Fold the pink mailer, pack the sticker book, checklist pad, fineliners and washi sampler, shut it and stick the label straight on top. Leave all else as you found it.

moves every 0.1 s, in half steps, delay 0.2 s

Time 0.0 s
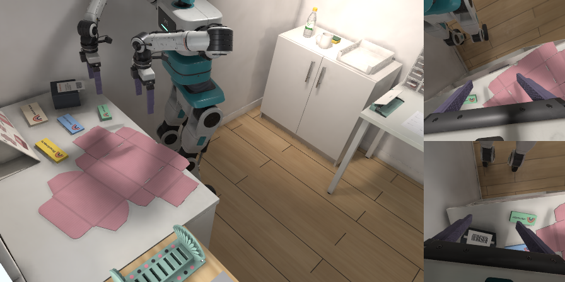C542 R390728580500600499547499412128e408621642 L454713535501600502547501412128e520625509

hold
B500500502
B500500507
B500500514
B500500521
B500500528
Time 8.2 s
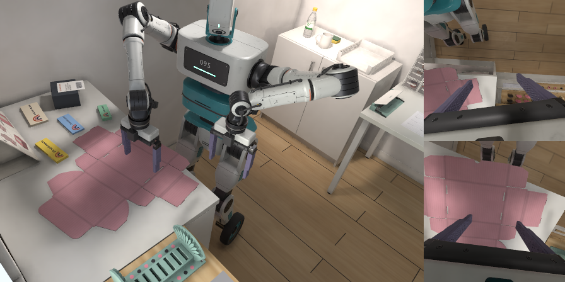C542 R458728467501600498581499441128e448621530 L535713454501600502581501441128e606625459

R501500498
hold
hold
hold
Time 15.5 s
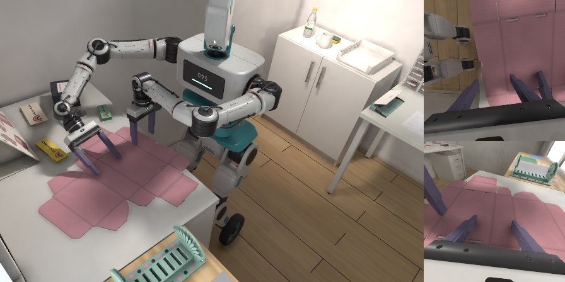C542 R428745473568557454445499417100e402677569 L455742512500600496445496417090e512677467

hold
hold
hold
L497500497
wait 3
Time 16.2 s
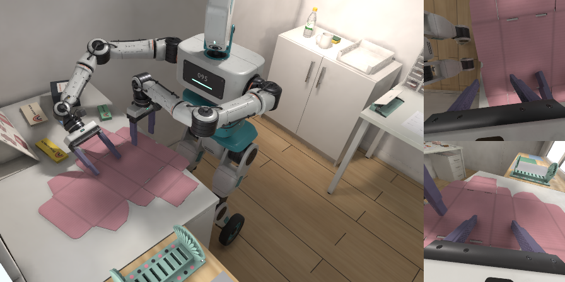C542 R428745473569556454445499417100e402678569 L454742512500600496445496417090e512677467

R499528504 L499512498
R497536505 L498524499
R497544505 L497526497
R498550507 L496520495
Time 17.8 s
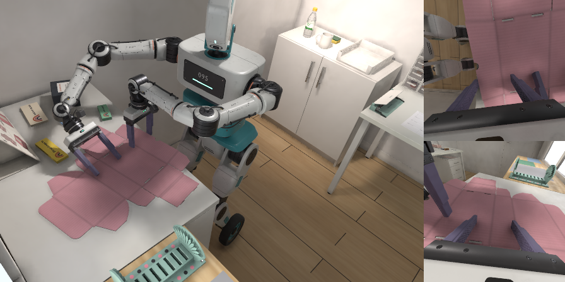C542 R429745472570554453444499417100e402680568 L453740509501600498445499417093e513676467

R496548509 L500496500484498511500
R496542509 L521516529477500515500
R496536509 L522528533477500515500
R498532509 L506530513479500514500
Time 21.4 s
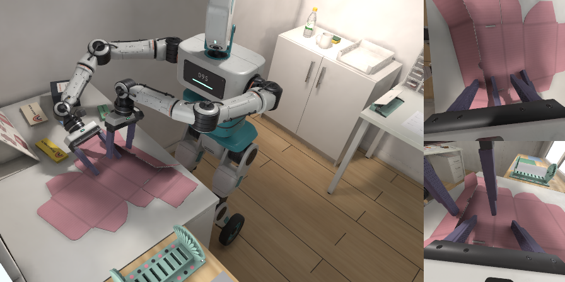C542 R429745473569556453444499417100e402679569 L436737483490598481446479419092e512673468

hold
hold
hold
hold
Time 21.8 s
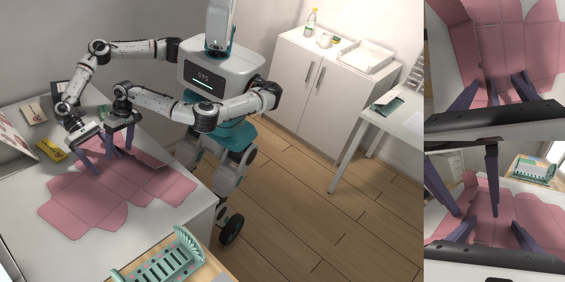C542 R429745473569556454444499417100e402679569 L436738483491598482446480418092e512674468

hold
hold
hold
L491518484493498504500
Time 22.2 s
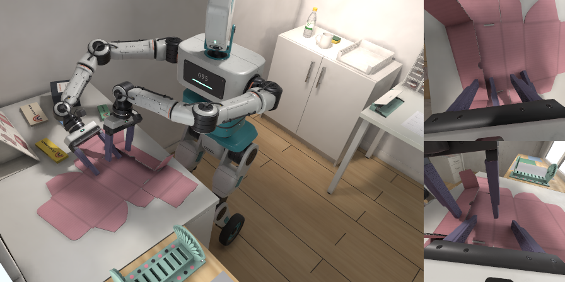C542 R429745473569555454445499417100e402679569 L435739482490598481446479419092e512674468

L494524485
L494524485
hold
hold
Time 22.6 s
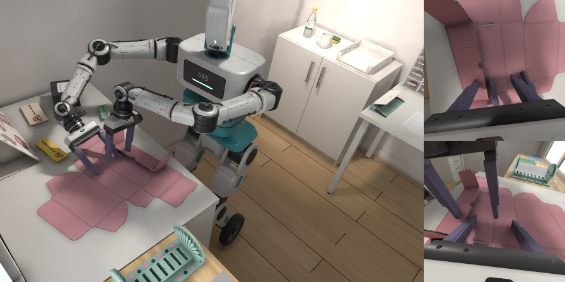C542 R429745473569556453444499417100e402679569 L435739482489597480446478419091e512674468

hold
L505494503498498501500
R495528504 L516470518503498497484e507474496
R494516502 L522470535509500493500
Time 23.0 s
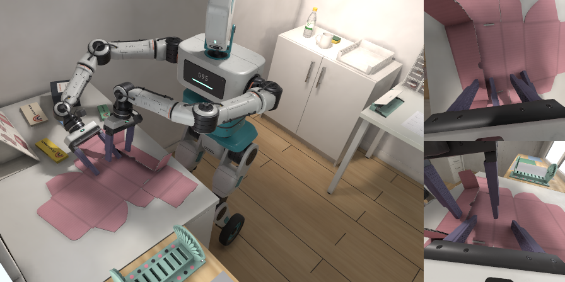C542 R429745473569555453444499417100e402679569 L436738483490598481447479418090e512674468

R495504497 L531484550512500492460
R496496495e504480491 L542506569514500492460
R498492499e501484496 L549516580514500490460
R500488500 L541516563509500493460
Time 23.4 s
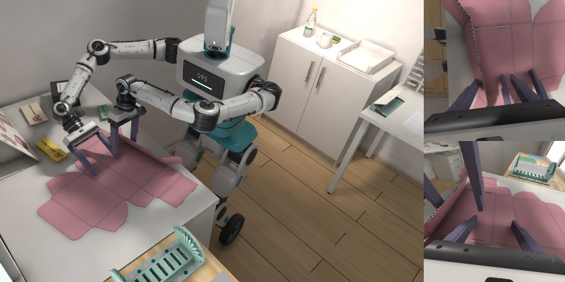C542 R427744472568557454445500417100e402677568 L443735493495599490446489417074e513672467

R501490502 L523510537503500497468
R500494500 L510506514
L504502505
hold
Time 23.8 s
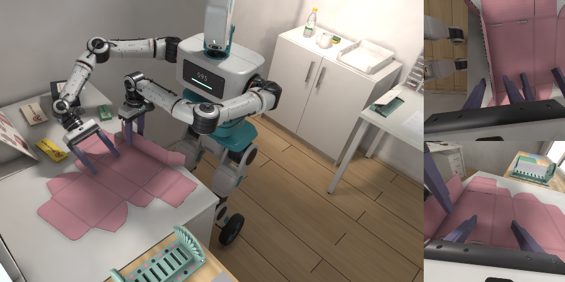C542 R428742472568558455445499417100e402675569 L449737503498600493446494416050e513673467

L500502500500500500468
hold
hold
hold
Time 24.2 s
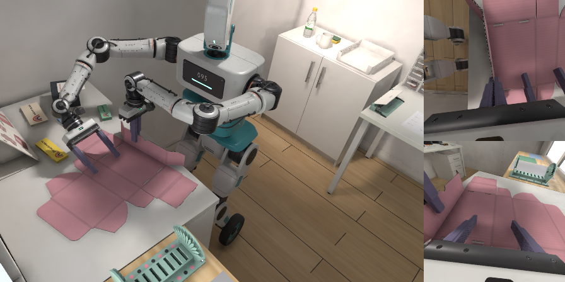C542 R427742472568558455445499417100e402675569 L449737503498600493446494416002e513673467

R503502497 L501500498
R512502484 L507502490
R523502473 L517502481
R530502467 L529502469
R532502466 L537502461
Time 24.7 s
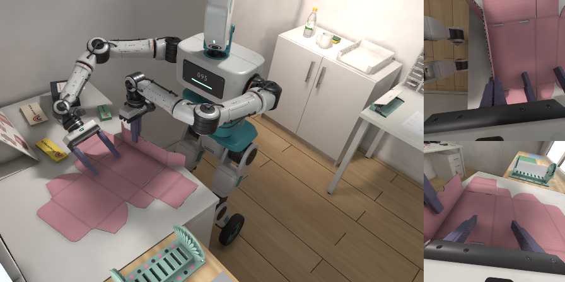C542 R430742469568558455445499417100e403676566 L451737501498600493446493416002e515673465

R530502467 L539502456
R528502467 L538502458
R528502467 L532502466
R527502470e513496471 L522502475
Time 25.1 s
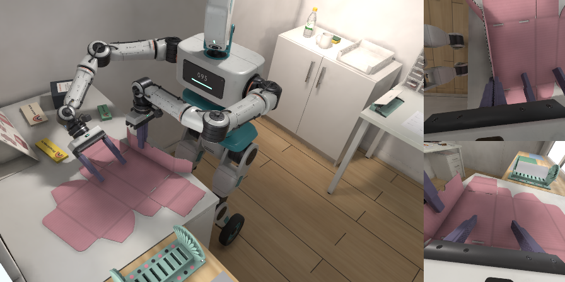C542 R437743462568558455445499417100e405676560 L459737492498600493446493416002e523674456

R517502481 L513502486
hold
R500500500
hold
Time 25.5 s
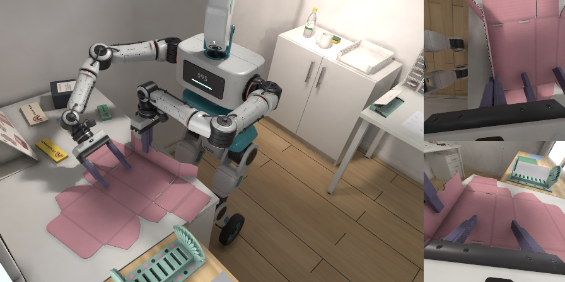C542 R441743457568558455445499417100e407676556 L462737489498600493446494416002e527674454

L498502501500500500538
R498508499
R499518496
R499522498
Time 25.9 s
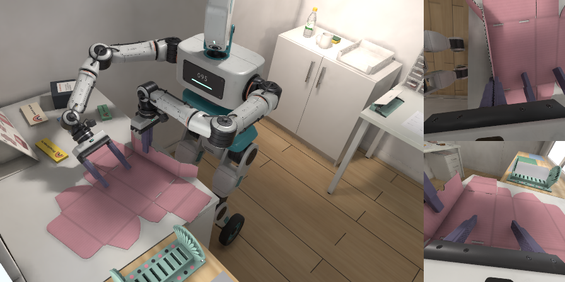C542 R441743457568558455445499417100e407676556 L462737489498600493446494416002e527674454

R500520500 L498498501
R499526502 L498482501
R499532502 L502460499e502472501
L512440490
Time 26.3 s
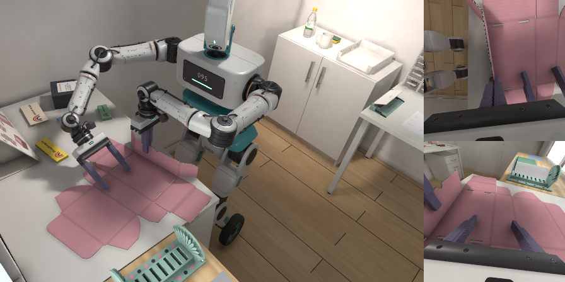C542 R441745457568556454444499417100e407679555 L462736489498600493446493416016e527674454

L520434476502496499540
L522454446504472499539
L522480421506446498500
L518490410506434500500
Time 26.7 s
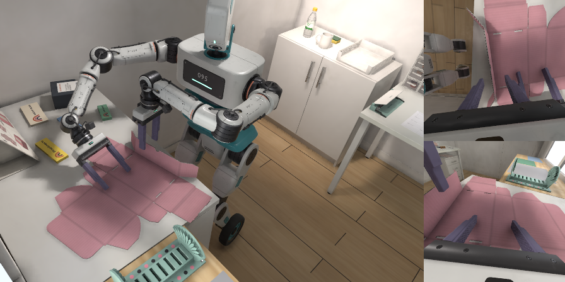C542 R441745456569556453444499417100e407679555 L466723484498600494453494412080e532667451

L516492408506434500500
L516492408506434500500e541492482
L516494408504434501500
L518500408504434501500
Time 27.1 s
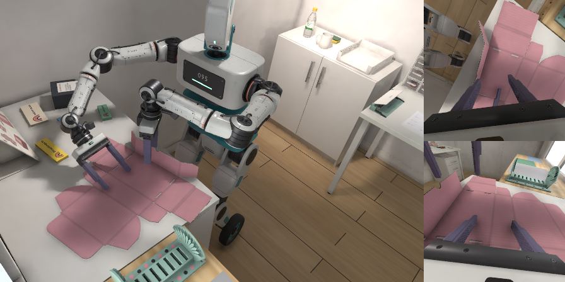C542 R441745456569555453444499417100e407680555 L470721465500600499501499400079e541667446

L518510410506434500500
L517522412506434500500
L517530414504434501500
L518538416504434501500
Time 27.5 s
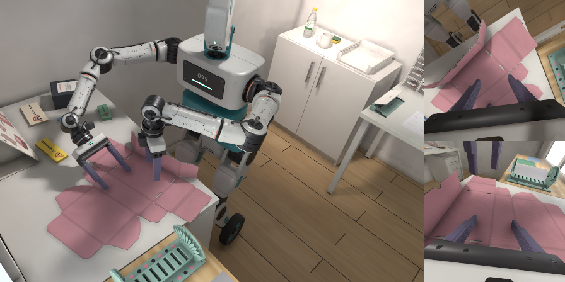C542 R441745456569555453444499417100e407680555 L474723447498600503550504413079e549669443

L515546421504438501500
L514562430502456499500e513520494
L511578443500476500500
L505574465
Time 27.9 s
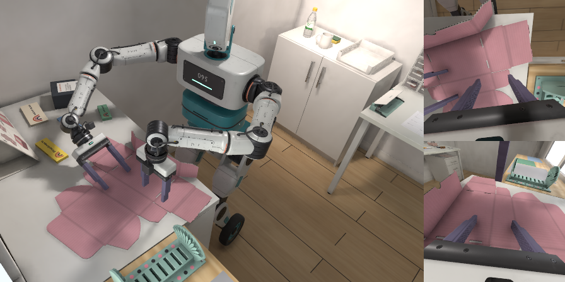C542 R441745456569555453444499417100e407680555 L478733430497600505582506442079e553674441

L500560485
L497540497
L494526502500500500500
L489512505
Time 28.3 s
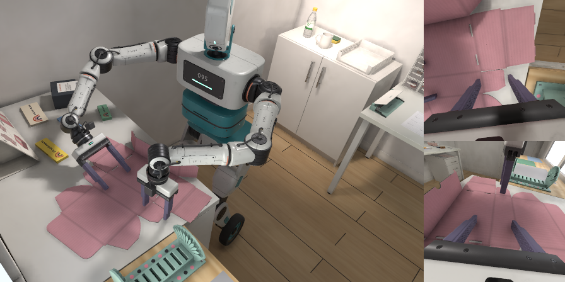C542 R441745456569555453444499417100e407679555 L479745426496600505584506446079e553680441

L483504507
L484504509
L487504506
L491496505
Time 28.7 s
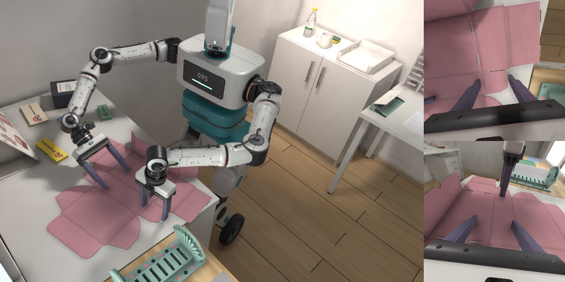C542 R441745456569555453444499417100e407680555 L477747427496600505584506446080e551680442

L491486505
L489474505
L488468508
L482466509
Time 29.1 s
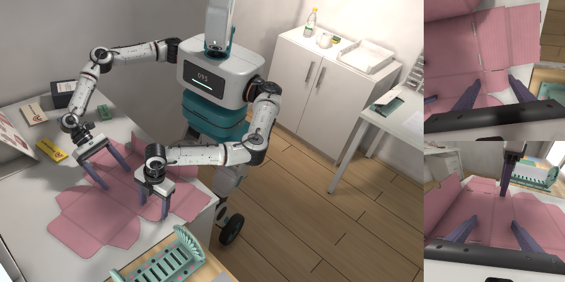C542 R441745456569556453444499417100e407679555 L476744427497600504584505446081e551679442

L484470509503500503500
L505488496508500512500
L526510482515502523500e574518481
L528526480518500526500e579526484
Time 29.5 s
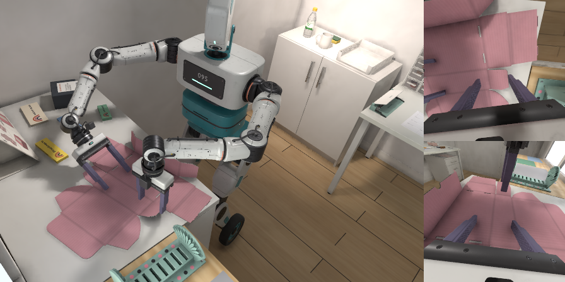C542 R441745456569555453444499417100e407679555 L476738428493600506584509446079e552677441

L510530491517500522500
L490522503510500512500
L480510510
L479496512
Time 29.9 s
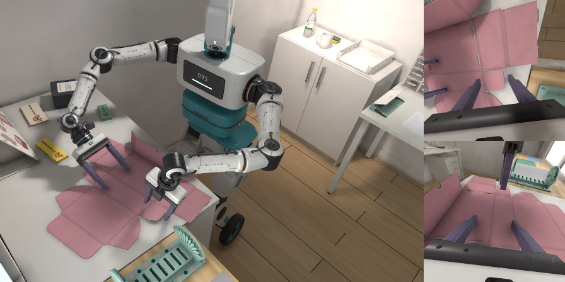C542 R441745456569555453444499417100e407680555 L479743426478596516581527448079e563683439

L480486510500500500500
L478472510
L471464514
L462460521
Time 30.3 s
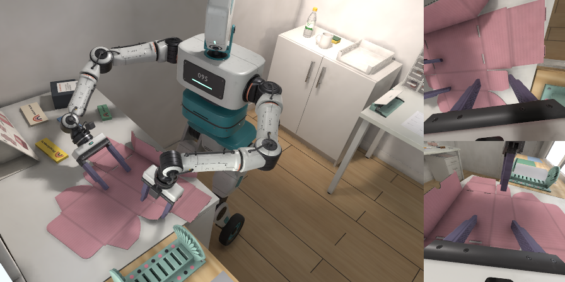C542 R441745456569556453444499417100e407679555 L476740428479596516581526448081e561681440

L461464523
L456472527
L452482528
L452496528
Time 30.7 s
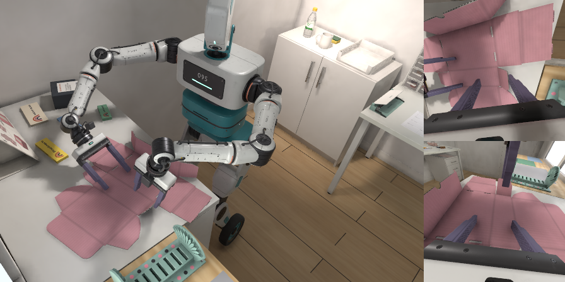C542 R441745456569555453444499417100e407680555 L468732433478596516581527448080e553678441

L452506528e462492513
L454518528
L457526525
L466538518
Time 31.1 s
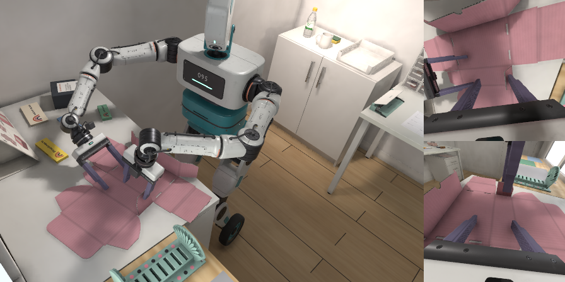C542 R441745456569555453444499417100e407679555 L458732440478596516581527448080e545677444

R500530506 L472544512
R500516506 L483532507
R494498510 L496510499
R472480525 L512484490496500495500
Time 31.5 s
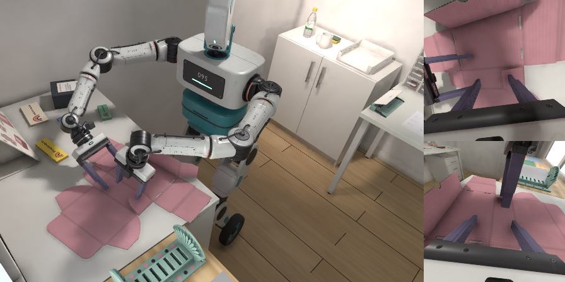C542 R441745457569556454444499417100e407679556 L452739443479596516581527448079e540680446

R447462542501498502470 L526470482493500490500
R426464546 L537480475489500482500
R415478538 L545502469488500479466
R411486531e500504500 L551520459491500474500
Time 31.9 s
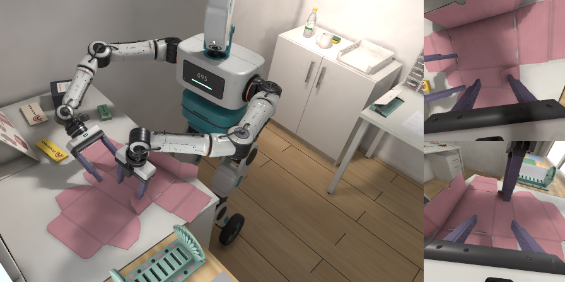C542 R430739464568558455445499417095e404675562 L457735440486598512583518447079e539677446

R409486532e504506493 L551528451494500473460
R409482530e509512479 L540526458502502479460
R417484530 L529518471507502488460
R451490518 L517510485507500494460
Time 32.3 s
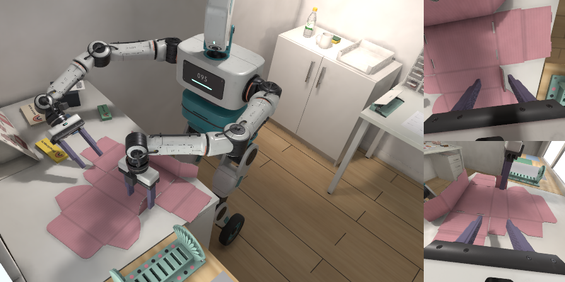C542 R410735471568558455445499416070e405677561 L467740430504600508584502446057e536676448

L505504496501500498462
L501500502500500500500
L500500500
hold
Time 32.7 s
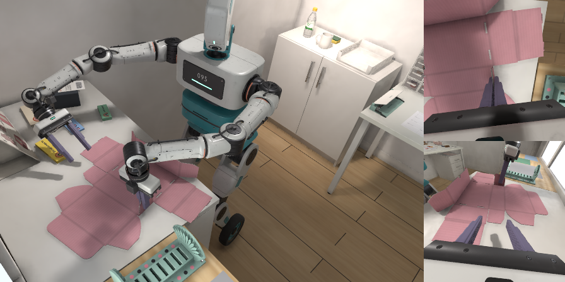C542 R404733474568558455445499416070e406679558 L469741429506599511584501446002e534677448

hold
L501494502486500508500
L503490503471500516500e576482466
L508488506467500522500
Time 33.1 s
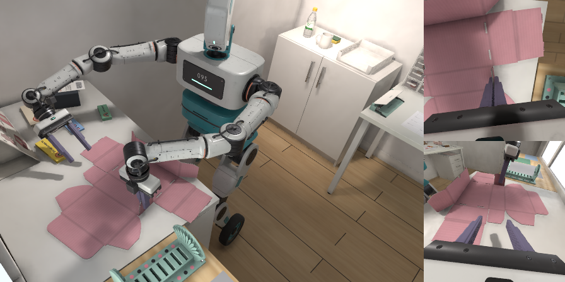C542 R404734473568558455445499416070e406679558 L469741429504600507584501446002e537677447

L509488510463500525500
L508486512456500529500
L509488516454502529500
L511490518454502529500
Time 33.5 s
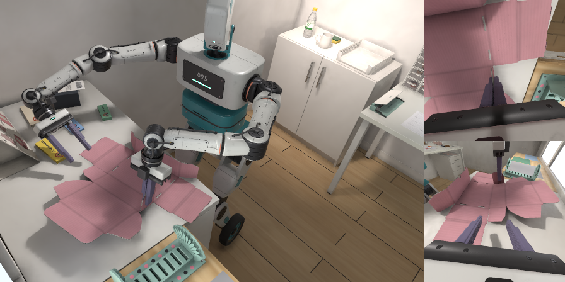C542 R404734473568558455445499416070e406679558 L471738431486596478584500446002e555673441

L511492518454502529500
R505502496502500499495 L512494520454502529500e520508498
R531510485507500496500 L512496520454500528500e502516499
R557520474514500490500 L511498518458500526500e490526501
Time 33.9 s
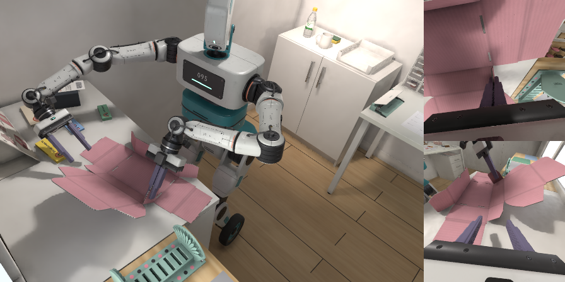C542 R404734473568558455445500416070e406679558 L473736434465577447584501445002e564674439

R567522467515500487505 L505500511475500515500
R566524467516500489500
R566524467512500490500
R564522468509500493490
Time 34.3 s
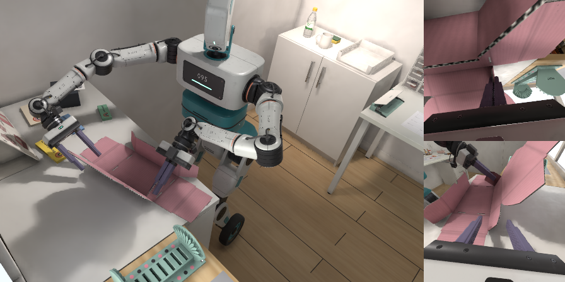C542 R418738467573557462446513417070e409681552 L474736437457561434584500445002e563677439

R558520471505502496473
R545516477501502498460
R523508487499500498460
R507502496498500501460
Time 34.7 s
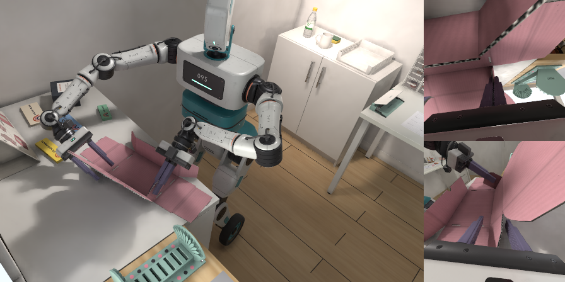C542 R430743461575556464446519418042e411683549 L474736437457561434584500445002e563677439

R502500499498500501476
hold
hold
R497502497 L501500502504500499528
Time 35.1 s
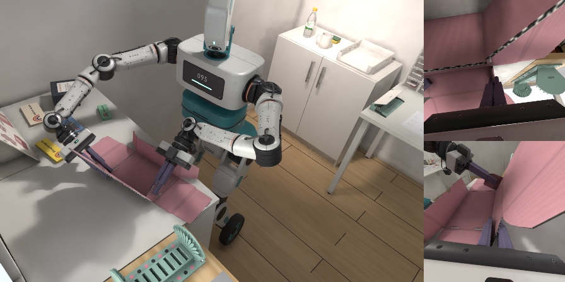C542 R432743461576555465447520418013e411683548 L474736436456559432584499445002e562678439

hold
hold
hold
hold
hold
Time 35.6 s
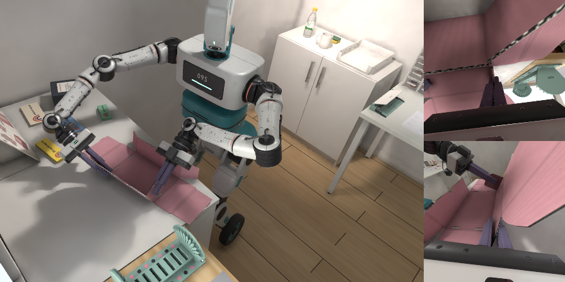C542 R432742461576555465447521418012e412684548 L474736437456559432584499445002e562678439

hold
hold
hold
hold
R498506499497502505500 L505494505502500499500
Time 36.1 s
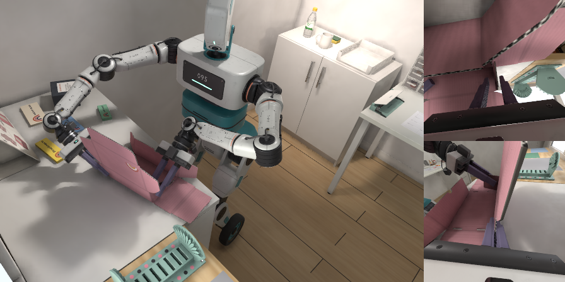C542 R432742461576555465447520418003e411683548 L474736437456560433584500445030e562677439

R501504504490502509500 L522466527507500496500
R505504509480500512500e472474549 L541444549516500489470
R506502515477500515500 L557446557530500481500
R509500516481500514500 L571458559542500472500
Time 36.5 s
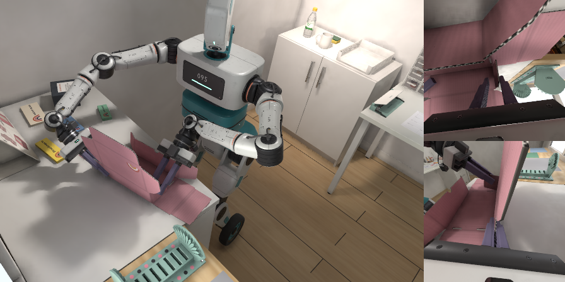C542 R432742461573556461445513417003e408680554 L478731441458564436584500445030e565673439

R505500511488500508500 L574470564549500468500
L569478574551500467500e522468506
L557492584551500467500e500474506
R500500500 L545502593551500467500e476490505
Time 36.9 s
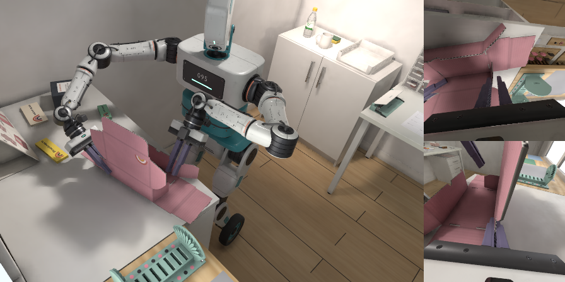C542 R433742463569557454445500417003e405677561 L492722455472587459584501445000e573665440

L538508597550500465500
L533510588545500469500
L521506552528500482500
hold
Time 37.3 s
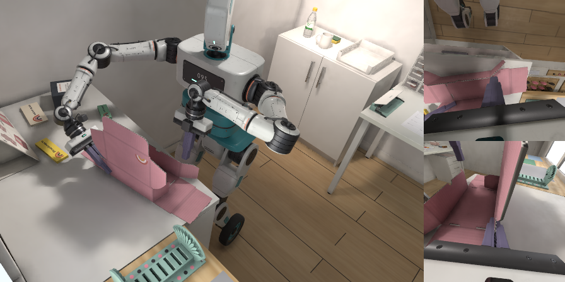C542 R433742463569557454445500417003e405677561 L502721474495600494584501445000e568665440

L501500502
hold
hold
hold
L500502500
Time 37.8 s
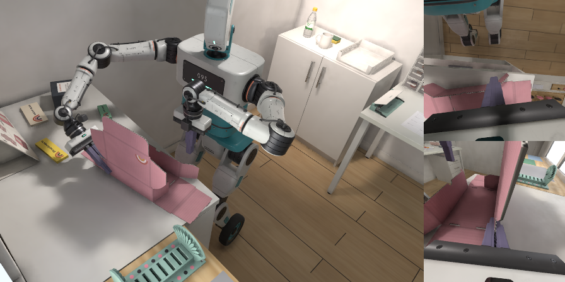C542 R433742463569557455445500417003e405677561 L504722479500600502584501445000e567665440

hold
hold
L500508500499500502500
L501544498491498511500
L505582495486498523500
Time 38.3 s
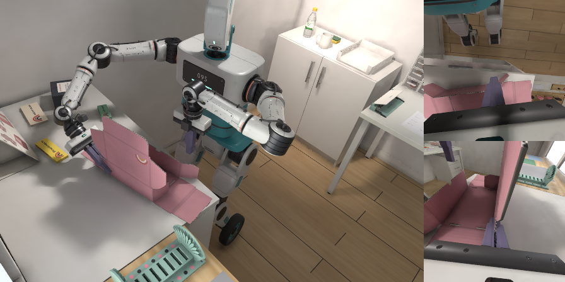C542 R433742463569557455445500417003e405677561 L503723479500600502584501445000e567666440

L507596494491500527500
L509586487499500527500
L516554462504500522500
L524522437507500517500e618520521
